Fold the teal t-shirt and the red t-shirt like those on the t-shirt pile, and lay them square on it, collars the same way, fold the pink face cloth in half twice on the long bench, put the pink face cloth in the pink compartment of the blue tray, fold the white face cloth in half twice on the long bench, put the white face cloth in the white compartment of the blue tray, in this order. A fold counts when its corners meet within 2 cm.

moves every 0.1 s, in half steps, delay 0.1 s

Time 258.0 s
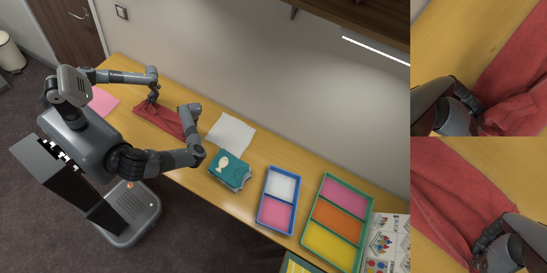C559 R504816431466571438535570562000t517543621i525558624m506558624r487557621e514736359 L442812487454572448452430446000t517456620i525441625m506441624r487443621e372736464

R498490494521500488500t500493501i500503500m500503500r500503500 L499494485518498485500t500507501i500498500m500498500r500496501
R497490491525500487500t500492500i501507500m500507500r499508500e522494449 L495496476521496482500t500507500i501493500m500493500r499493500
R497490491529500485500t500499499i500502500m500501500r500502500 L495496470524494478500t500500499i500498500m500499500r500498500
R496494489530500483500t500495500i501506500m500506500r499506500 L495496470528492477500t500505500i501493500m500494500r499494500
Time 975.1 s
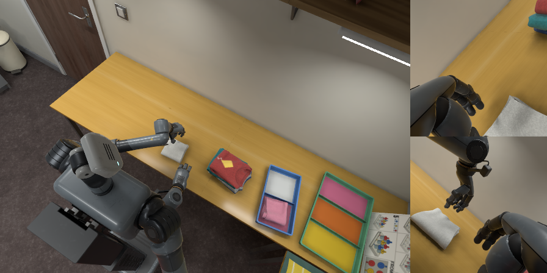C559 R501799359514589543526455585054t517511624i527582624m506582625r484582621e503758231 L492806420495600497433495426044t516483624i526423625m506423624r485423621e393773376

R453526466519508493500e470476475 L495504468502466499500
R457526471519506495500e514486491 L496504472503470501500
R462522478518504496500 L497506475503472501500
R462522484517504494500 L497508480500476500500
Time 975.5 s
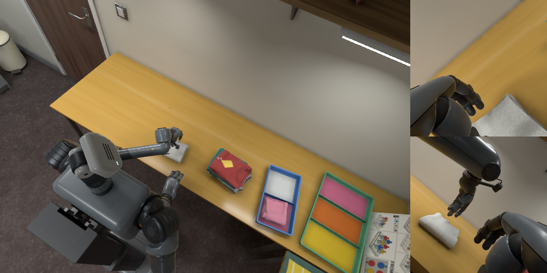C559 R491803352522581554528442576055t517511624i527582624m506583625r484583621e494753225 L491806414497600498453497412044t516483624i526423625m506423624r485423621e395776369

R461522487515504494500 L498508482500480500500
R458522490515502494500 L499508485500482500500e511502494
R455524493517502494500 L500512489501484502500e507498502
R452526496517504494500 L501518491501486502500e504498505
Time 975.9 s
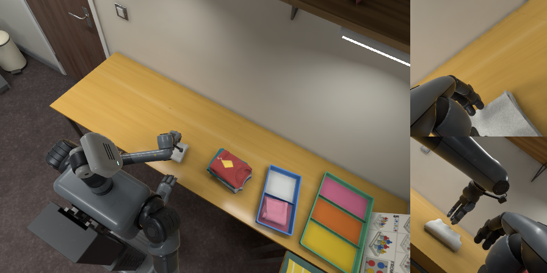C559 R483807350527573563528432568055t517511624i527582624m506583625r484583621e497756227 L490808410497600498469497405044t516483624i526423625m506423624r485423621e398777366

R451528499515504494500 L502522489500486500500e503498503
R450528503512502493500 L502524489500486500500e503498503
R451526507512502493500 L500526489500488500500e504498505
R455524506512502493500 L501526491500490500500e504498505
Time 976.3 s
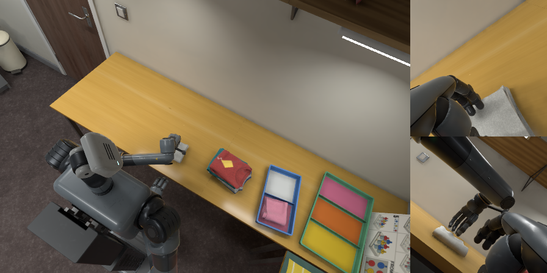C559 R473812350532563570526423558055t517511624i527582624m506583625r484583621e493762233 L491812408497600498479497402044t516483624i526423625m506423624r485423621e399777366

R459518504511502496500 L502524495500490500500e504498505
R465516504509500497500 L503516497500492500500e503498503
R472516504508500497500 L501512497
R480512503506500498500 L499506498
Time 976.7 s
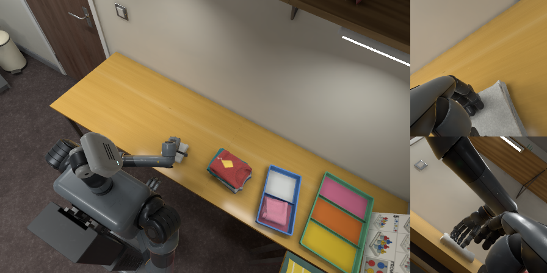C559 R464816351536556575523417550055t517511624i527582624m506583625r484583621e488767240 L491817406497600498486497401044t516483624i526423625m506423624r485423621e399776367

R488508502
R494504502
R498502501500500500500
hold
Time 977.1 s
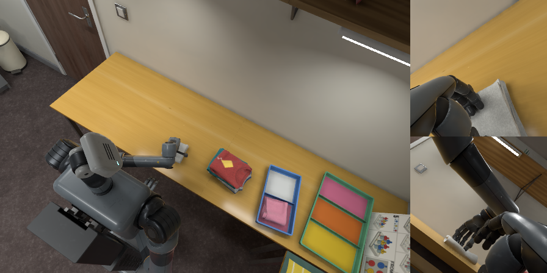C559 R461818351536553577522415548055t517511624i527582624m506583625r484583621e486769242 L491818406497600498486497401044t517483624i526423625m506423624r485423621e399777367

Lt501501500
hold
L500502500500508500500
L497502499500516500500m500500501
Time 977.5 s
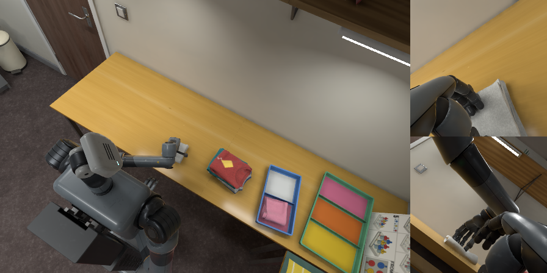C559 R461818351536553577522415548055t517511624i527582624m506583625r484583621e486769242 L491818406497600498486497401044t517483624i526423625m506423624r485423621e399777367

L497500499498520501500i500500499
L496500499498522501500
L496502501499524498500t499501500
L496502501499524498500i500501500
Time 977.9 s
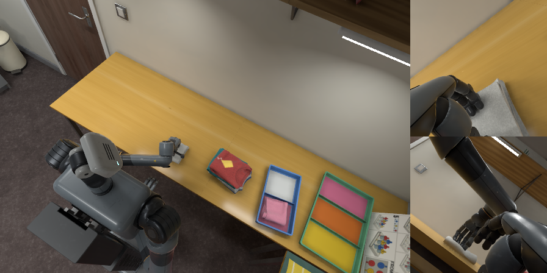C559 R461818351536553577522415548055t517511624i527582624m506583625r484583621e486769242 L490818406497600498471497404044t518484624i526423624m506423625r485423621e396776369

L496500501500526500500m500499500
L496502501500528500500
L498502501500530500500t499500500
L498502501500530500500i500500501m500499500
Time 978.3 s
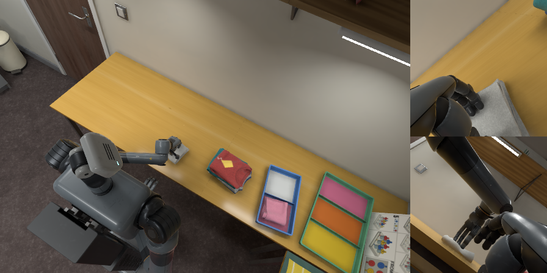C559 R461818351536553577522415548055t517511624i527582624m506583625r484583621e486769242 L490818406496600499452497412044t517484624i526424624m506424625r485423621e390775372

L496500501500532500500
L496500501500532500500e474484529
L499500503498532501500
L498502505498534501500m500499500
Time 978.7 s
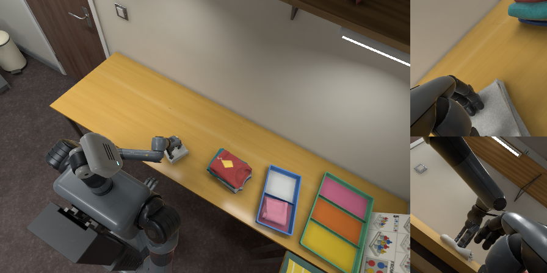C559 R461818351536553577522415548055t517511624i527582624m506583625r484583621e486769242 L489818406496600500433497426044t517483624i526423625m506423625r485423621e385772376

L498502505499536498500
L497502503499536498500
L497502503500536500500m500498500
L497502503500536500500
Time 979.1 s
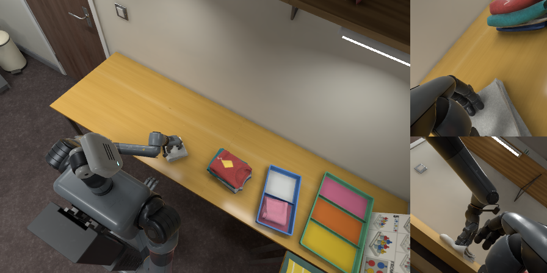C559 R461818351536553577522415548055t517511624i527582624m506583625r484583621e486769242 L489818407496600501416497446044t517483624i526423625m506423625r485423621e380768382

L499502503498536501500
L498502501498536501500i500499499m500499500
L499500503500536500500
L499500503500536500500
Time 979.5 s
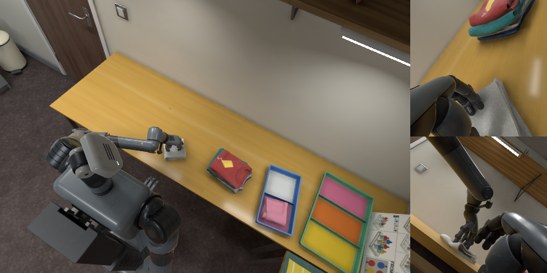C559 R461818351536553577522415548055t517511624i527582624m506583625r484583621e486769242 L488818407496600502404497471044t517483624i526423625m506422624r485423621e378763388

L499502503498536501500
L496502501498536501500
L496500501500536500500
L496502499500536500500
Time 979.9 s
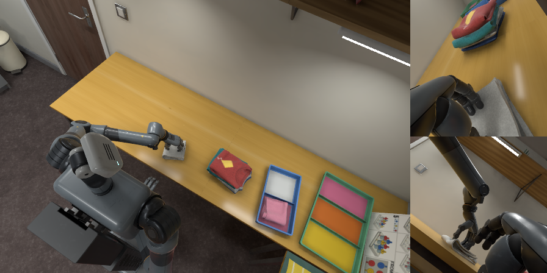C559 R461818351536553577522415548055t517511624i527582624m506583625r484583621e486770242 L488818408497600503400497497044t517483624i526423624m506422624r485423621e377756395

L495502498498538501500i500501501
L494502496498538501500t500501500
L493500494500536500500m500500501
L495500491500536500500
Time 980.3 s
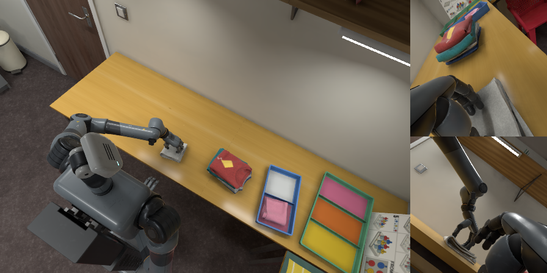C559 R461818351536553577522415548055t517511624i527582624m506583625r484583621e486770242 L487818407498600503403497525044t517483624i526423625m506422624r485423621e379750400

L493500492498536501500e516474520
L493500492498536501500
L493500492500538500500
L491502488500538500500
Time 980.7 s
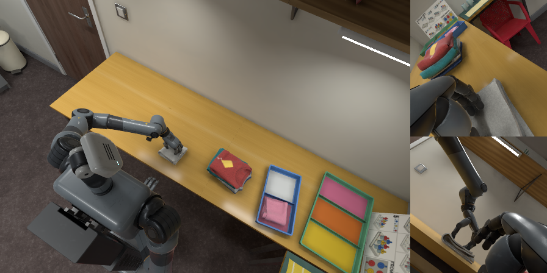C559 R461818351536553577522415548055t517511624i527582624m506583625r484583621e486769242 L485818405499600503413497550044t517484624i526423625m506423625r485423621e381745404

L491502486501536502500m500500499
L491502486501536502500
L492502484500536500500
L492502484498534501500
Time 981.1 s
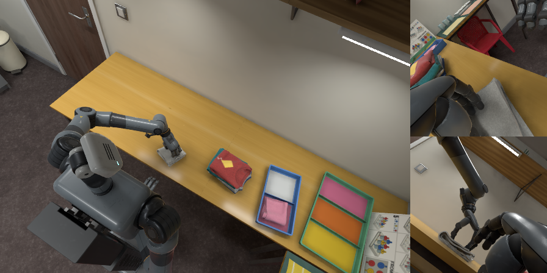C559 R461818351536553577522415548055t517511624i527582624m506583625r484583621e486769242 L483818402500600504430497572044t517484624i526424625m506423624r485423621e385743405

L490502484499532503500i500499499
L492500484501532502500
L492500484500532500500m500499501
L491502482500530500500i500498500
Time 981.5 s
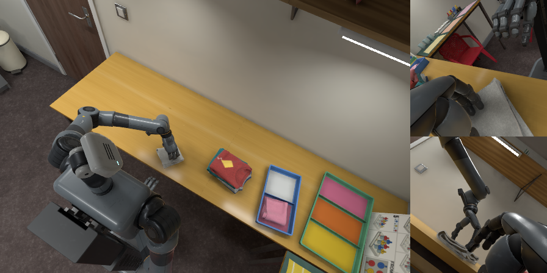C559 R461818351536553577522415548055t517511624i527582624m506583625r484583621e486769242 L481818399501600504450497586044t517484624i526424624m506423624r485423621e388743406

L489502481501528502500
L489502481501528502500t500499500
L489502483500528500500i500499501
L489502483500526500500
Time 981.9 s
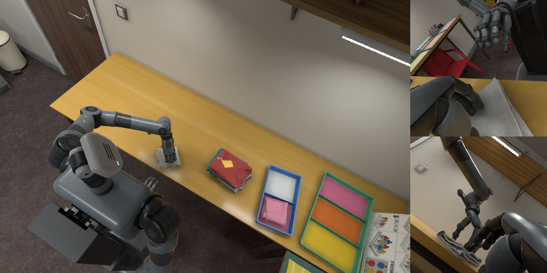C559 R461818351536553577522415548055t517511624i527582624m506583625r484583621e486769242 L479818395501600504469497595044t517484624i526423624m506423625r485423621e391743406

L489502483500524500500
L489502483501522502500
L491502482501518502500
L491504482500516500500
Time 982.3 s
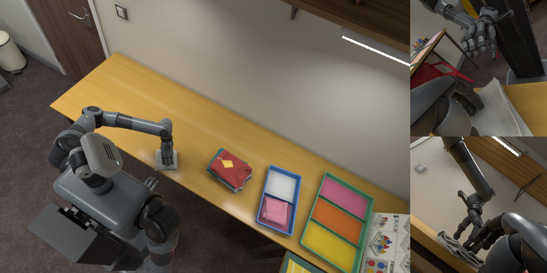C559 R461818351536553577522415548055t517511624i527582624m506583625r484583621e486769242 L477818391502600504487497599044t517483624i526423625m506423625r485423621e393743406

L491504482500510500500e501496502
L489502483i500498500
L490502484
L493502486
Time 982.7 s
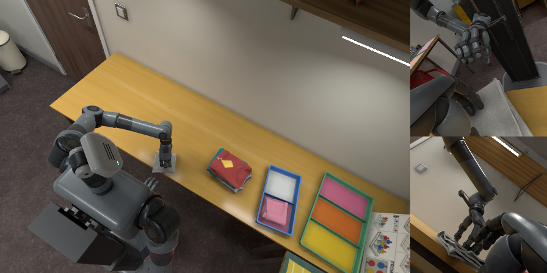C559 R461818351536553577522415548055t517511624i527582624m506583625r484583621e486769242 L475818387502600504493497600044t517483624i526423625m506423625r485423621e392742407

L493502488
L494502489
L494502489
L493502492t501500500
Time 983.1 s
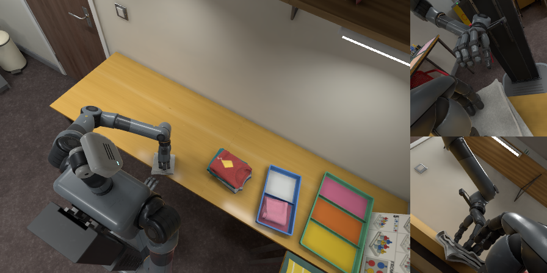C559 R461818351536553577522415548055t517511624i527582624m506583625r484583621e486769242 L474818385502600504493497600044t517483624i526423625m506423625r485423621e391742406

L493502494
L495500493
Lm500499500
hold
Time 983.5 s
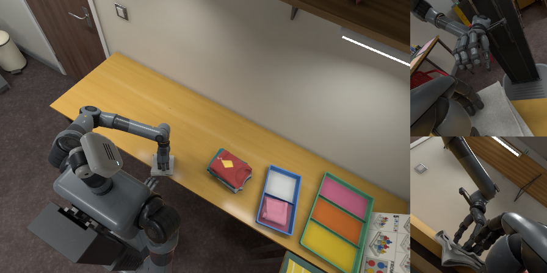C559 R461818351536553577522415548055t517511624i527582624m506583625r484583621e486769242 L472818383502600504493497600044t517483624i526423625m506423625r485423621e390742406

hold
Lt499501500
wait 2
L499502498
L499502496
L495500493
L495500493
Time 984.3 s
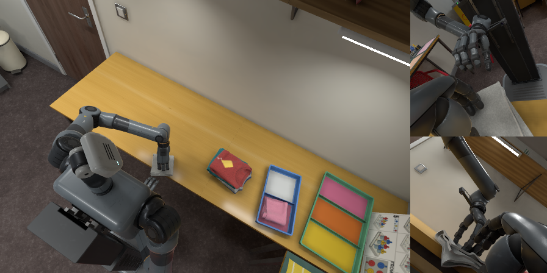C559 R461818351536553577522415548055t517511624i527582624m506583625r484583621e486769242 L472818383502600504492497600044t517484623i526423625m506423624r485423621e389742406

L495502493t500500501
hold
L499498498m500499501
L500492500
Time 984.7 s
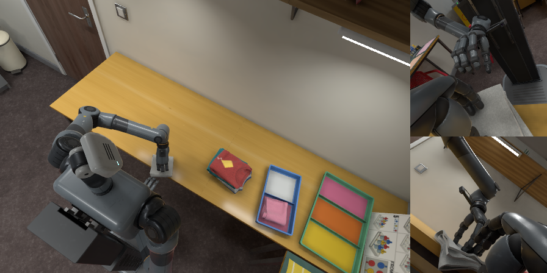C559 R461818351536553577522415548055t517511624i527582624m506583625r484583621e486769242 L472818382502600504492497600044t517484624i526423625m506423624r485423621e388742406

L500484500
L500478500t500500499i500500501m500499500
L501476502i500501500m500500499
L501476504m500501499
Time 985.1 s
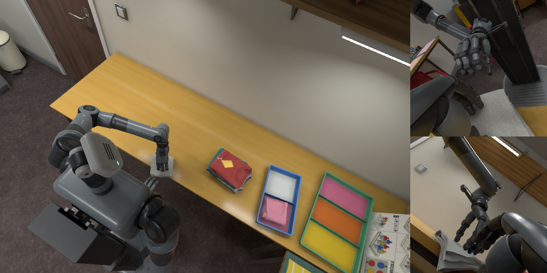C559 R461818351536553577522415548055t517511624i527582624m506583625r484583621e486769242 L471815382502600504492496600045t517483624i526422625m506422625r485423621e388741407

L499478509498498501500
Rt500499500i500501500m500501500r500501500 L496480512498494501500
R501500502 L494482519500490500500
R499500503500498500500t500498500i500502500m500502500r500502500 L491484522500486500500
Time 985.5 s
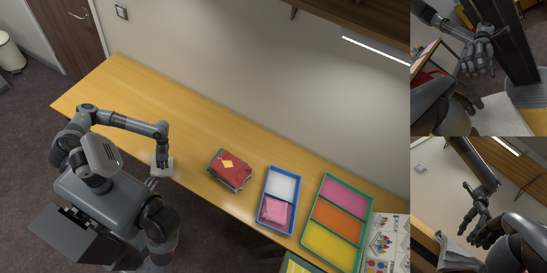C559 R461818351536553577522415548055t517511624i527582624m506583625r484583621e486769242 L471810383502600503490497599044t517483623i526423625m506423624r485423621e386739408

R499504504502494499500m500502500 L486486526500482500500
R500508506502490499500t500498500i500502500m500502500r500502500 L485486529500482500500
R503510509500488500500t500497500i500503500m500503500r500503500 L484486531500484500500
R504510511499488498500m500502500r500502500 L483488530500484500500
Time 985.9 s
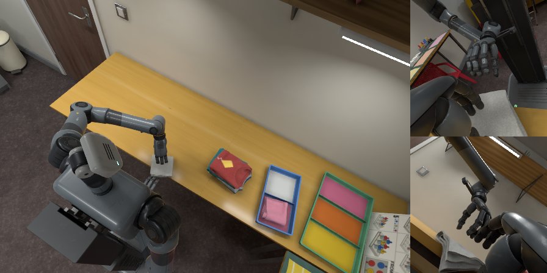C559 R461819352533552579520415548059t517509624i527584624m506585625r484585621e488770243 L469807389502600504479497598044t517483623i526423625m506423624r485423621e381737408

R504510511502486499500t500496500i500504500m500503500r500503500 L484488527500486500500
R502512512502484499500t500498500i500502500 L482490528500488500500
R503512514502484499500t500496500i500504500m500504500r500504500 L479490531498488501500
R503510514502484499500t500498500i500502500m500502500r500502500 L476490532498488501500e475480501
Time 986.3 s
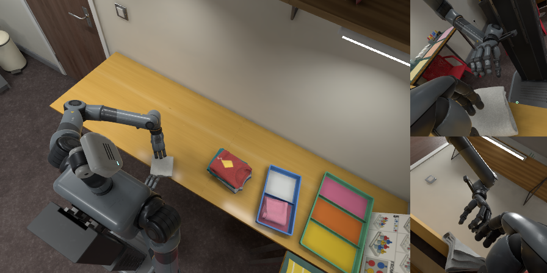C559 R461822355525552582514414549066t517505624i527588625m506588625r484588621e494771246 L465804395501600504468497595044t517483623i526423625m506423624r485423621e375734408

R503510514502486499500t500496500i500503500m500504500r500504500 L474494533498488501500
R504508516502488499500r500502500 L476496532498488501500
R502508516500488500500i500502500r500502500 L476496532498488501500
R502504516500490500500r500501500 L477494530497490499500
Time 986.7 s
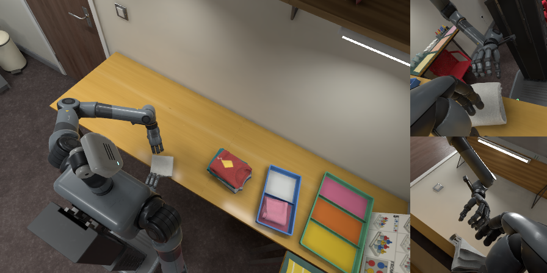C559 R462824359517550585509413549073t517502624i528591625m506592625r483592621e500773249 L460803402501600502460498592044t517483623i526423625m506423624r485423621e370731407

R502500516503492501500t500499500 L477494525497492499500
R502500516503494501500 L482494520498494501500
R503500520500496500500e502504512 L486496514498494501500
R503500526500496500500e501504515 L493498509498496501500
